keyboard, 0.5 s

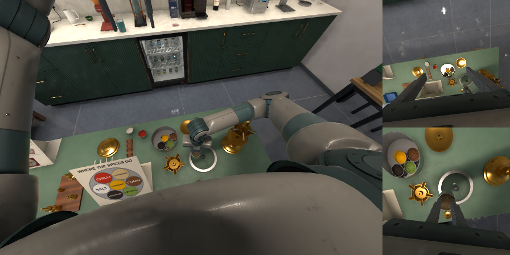R 28 689 237, 0 100 -1, 100 0 -9, 28. L -218 226 578, 0 100 0, 98 0 21, 128. Base. Head -12 60. Camera 865, 0 87 50, 100 0 0

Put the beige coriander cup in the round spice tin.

R> a79 f3 w74 z6
